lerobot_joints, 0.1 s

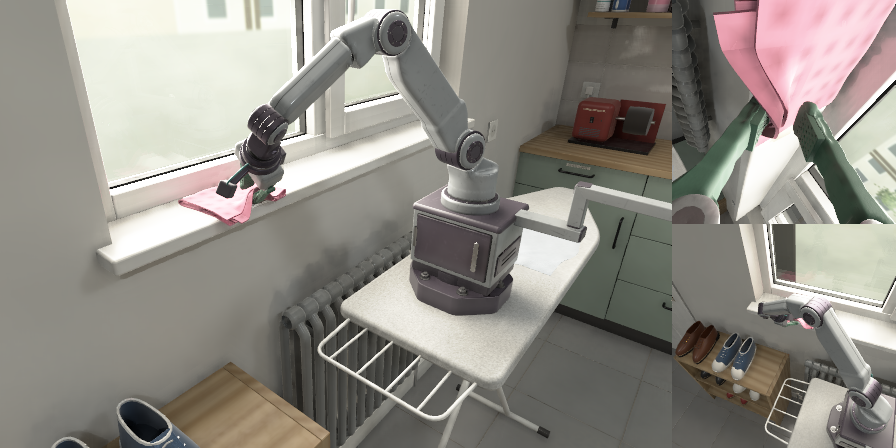R joints 18 38 88 -47 70 12, 373 -278 1172, -31 -62 -72, 0 -76 65, 19. Camera 898 375 1490, -69 -58 -43, -64 76 0
{"j1.pos": 18.2, "j2.pos": 37.6, "j3.pos": 88.4, "j4.pos": -46.5, "j5.pos": 70.2, "j6.pos": 11.6, "grip.pos": 19}

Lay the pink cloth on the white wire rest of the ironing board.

{"j1.pos": 18.0, "j2.pos": 36.4, "j3.pos": 87.8, "j4.pos": -44.8, "j5.pos": 71.3, "j6.pos": 10.2, "grip.pos": 0}
